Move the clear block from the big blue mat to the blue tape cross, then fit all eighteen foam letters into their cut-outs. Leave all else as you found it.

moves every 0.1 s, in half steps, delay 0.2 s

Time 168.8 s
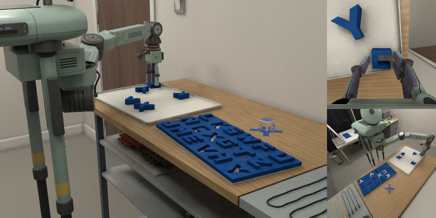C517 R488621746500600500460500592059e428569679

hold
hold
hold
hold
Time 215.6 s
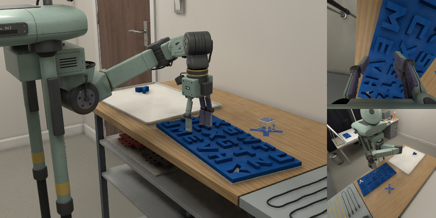C517 R524609559501600500570500572063e499569641

R453500619502434502500e392494589
R454500617502436502500e384496581
R453500619502436502500e377502573
R454500617502436502500e374506562
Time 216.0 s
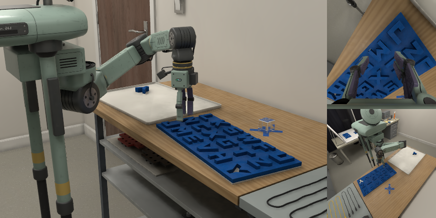C517 R515609581501600499534500594063e479568662

R454502617502436502500e365506552
R453500619500434502500e347482534
R453500619500434502500e347478517
R454500617502436500500e363494506
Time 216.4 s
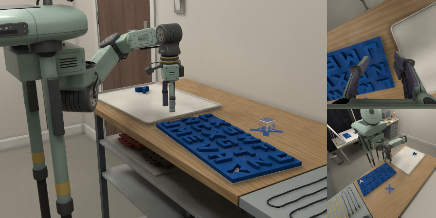C517 R504609610501600499481501598063e451569676

R455502617502436500500e377510501
R455500617502436500500e387512493
R454500617502436502500e397508485
R453500619502436502500e408504480
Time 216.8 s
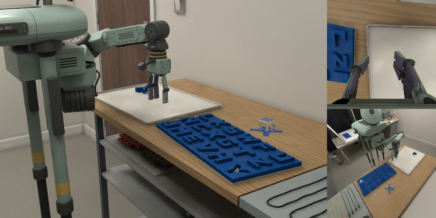C517 R494609635501600499437501578063e420568678

R455500619502436500500e409478465
R455500619502436500500e419466459
R453498619502436500500e438478466
R455500619502436500500e454490475
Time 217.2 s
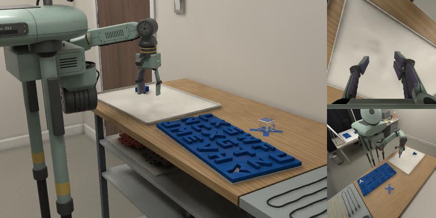C517 R484609660500600499409500540063e399568674

R455500621502434500500
R455500617502436500500
R454500617502436500500
R453502619502436500500
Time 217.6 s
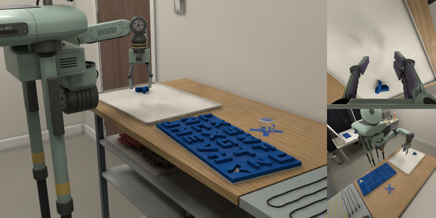C517 R474609685500600499400500493063e388565668

R455502619502436500500
R458502614502438500500
R463506600502444500500
R473510574504458501500
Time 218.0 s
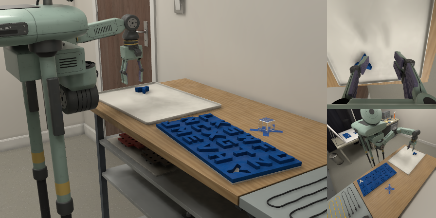C517 R464609710500600499414500448063e386565667

R483514549504472501500
R492512527502484500500
R497508512
hold
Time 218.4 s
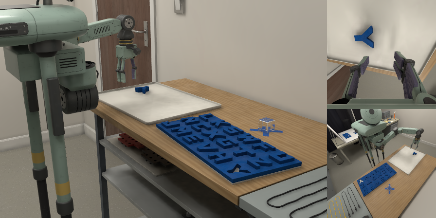C517 R459611724500600500431500427063e389565668

R502502500502500500500
hold
hold
B501500500
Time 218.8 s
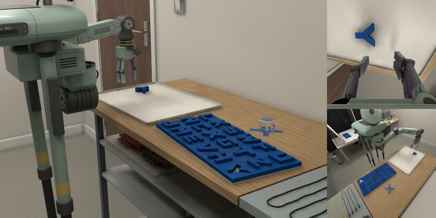C517 R458612725500600500434500425063e389566669

B508495500
B520486500
B530479500
B533477500
B527481500
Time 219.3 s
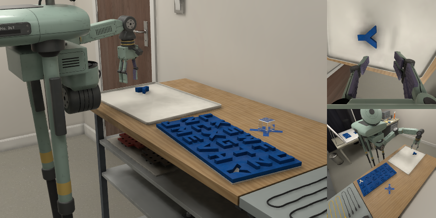C517 R462612725501600500434501425063e393566668

B515489500
hold
hold
R498498502
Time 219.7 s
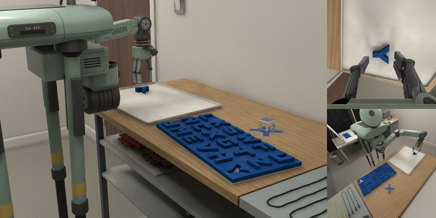C517 R476612724500600500434500425063e407566667

hold
hold
hold
R502524500
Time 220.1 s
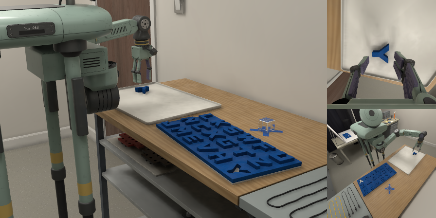C517 R476612724500600500434500425063e407566667

R505548503
R503548503
R502530500
R500516500
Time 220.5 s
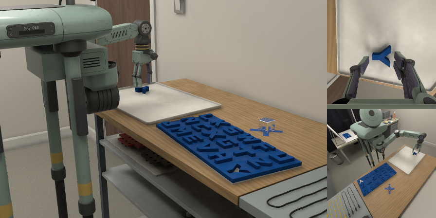C517 R477618724500600500434500425063e407568668

hold
hold
R500498498498500500474
hold
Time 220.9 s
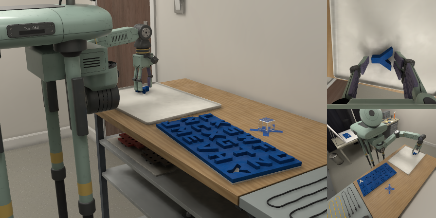C517 R477621725500600500434500425063e406570669

R500500500500500500500
hold
hold
hold
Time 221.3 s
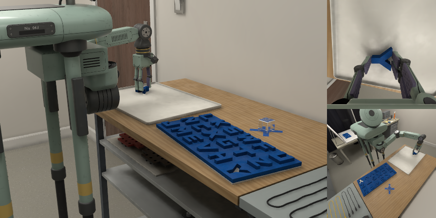C517 R477621724500600500434500425050e406570669

hold
hold
hold
hold
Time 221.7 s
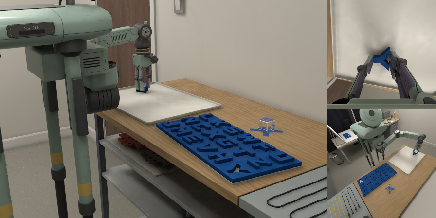C517 R477621724500600500434500425041e406570669

hold
R500498500
R500492500
R500478500
R500468500
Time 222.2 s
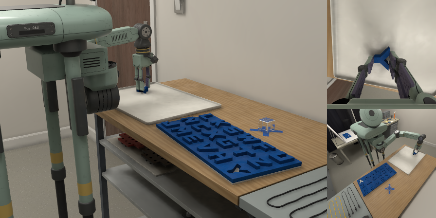C517 R477621724500600500434500425039e406570669

R500468500
R500474500
R500484500
hold
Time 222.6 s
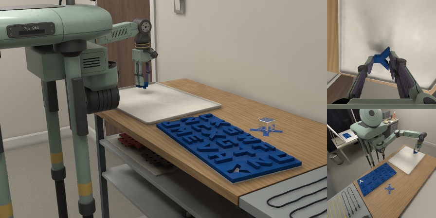C517 R477615724500600500434500425039e407568668

hold
hold
R505494487500506500500
R510488472500516500500
R518486447500526500500
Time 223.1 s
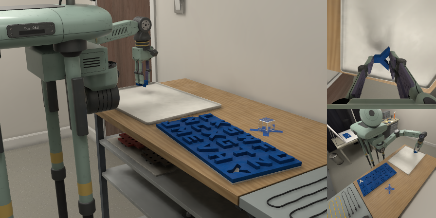C517 R477613724500600500434500425039e407567668

R523488423500536500500
R533492399500548500500
R538496385500554500500
R540500378498558502500
